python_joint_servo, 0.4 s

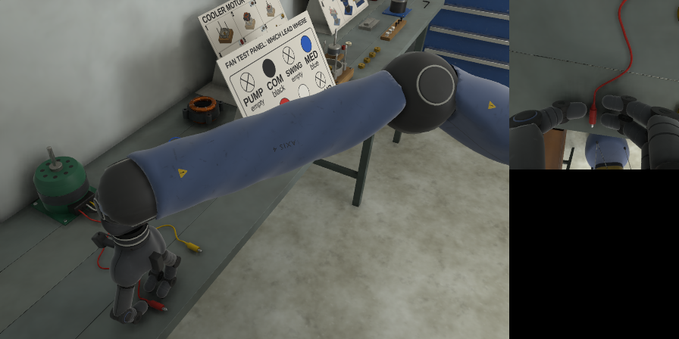R joints 113 -7 -132 47 -71 47 -118, 990 73 10, 0 0 -100, -15 -99 0, 22, tips 0 -23 159, 15 21 160, -15 21 160. Torso joints 454. Base. Camera 654 476 725, 23 -74 -63, -96 -29 -1
arm.servo_j([1.980, -0.126, -2.308, 0.826, -1.248, 0.816, -2.055])
arm.gripper.move(0.022)
arm.move_thumb(0.000, -0.023, 0.159)
arm.move_index(0.015, 0.021, 0.160)
arm.move_middle(-0.015, 0.021, 0.160)
torso.move(0.454)
base.move(0.000, 0.000, 0.000)

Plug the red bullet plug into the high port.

arm.servo_j([1.973, -0.120, -2.299, 0.838, -1.239, 0.800, -2.043])
arm.gripper.move(0.020)
arm.move_thumb(0.000, -0.020, 0.159)
arm.move_index(0.015, 0.019, 0.160)
arm.move_middle(-0.015, 0.019, 0.160)
